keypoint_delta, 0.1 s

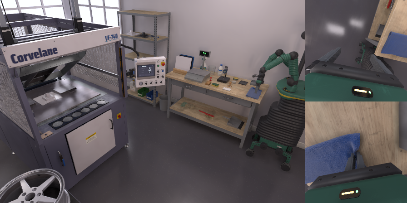R 1505 1260 2546, -7 99 -8, 63 10 77, 8. L 1258 1062 2107, 0 100 1, 59 0 81, 110. Base. Camera 1276, 0 50 87, 100 0 0

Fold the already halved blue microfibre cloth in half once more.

R498503498504501502498500495 L499500500500500501500501501
